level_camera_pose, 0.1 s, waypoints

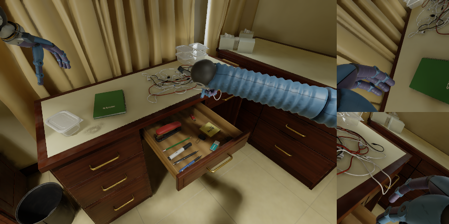R 145 450 645, -13 96 26, 74 -8 67, 1, tips 24 50 143, 23 98 142, 7 34 80, -9 32 71. L -436 281 584, 0 100 0, -20 0 -98, 116, tips 15 27 139, 23 -111 142, 6 -111 142, -11 -112 137. Camera 632, -2 64 77, 100 3 0
R536612411487596526574492567001t500500500i500500500m500500500r500500500 L391570396500600500480500402116t500500500i500500500m500500500r500500500

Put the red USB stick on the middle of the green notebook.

R534621410487594532582493556001t500501500r500499501
